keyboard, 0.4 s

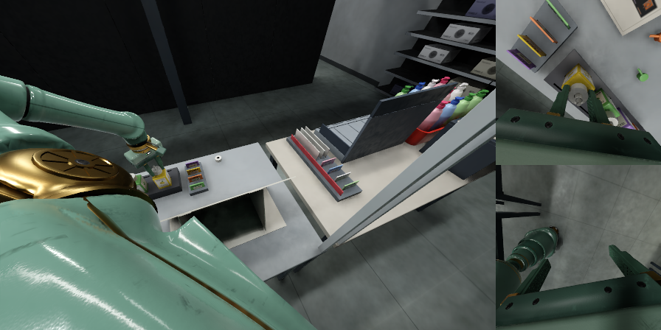R 549 197 -329, 0 100 0, 77 0 -63, 110. L -363 505 417, -2 100 0, -57 -1 -82, 33. Base. Head 39 49. Camera 636, 0 75 66, 100 0 0

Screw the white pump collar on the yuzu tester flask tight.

L> d1 f1 s1 e47 x32
